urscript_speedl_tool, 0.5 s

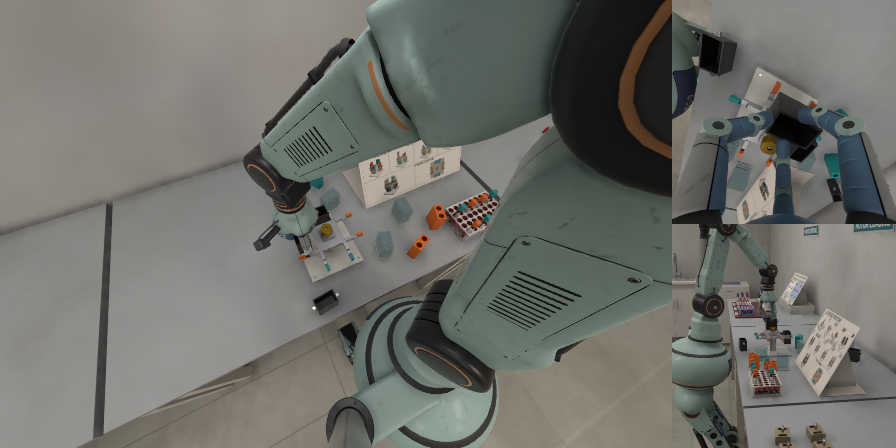R -86 493 247, 0 100 1, -41 -1 91, 33, tips 0 -22 144, 24 12 146, -22 12 146. Base. Camera 665, 0 87 50, 100 0 0

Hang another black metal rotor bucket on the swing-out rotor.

speedl(in_tool([0.000, 0.002, 0.024, 0.00, 0.00, 0.01]), a=5)
rq_move(222)
set_thumb([0.000, -0.001, 0.002])
set_index([0.000, 0.000, 0.000])
set_middle([0.002, 0.003, 0.000])
set_base([0.000, 0.000, 0.000])
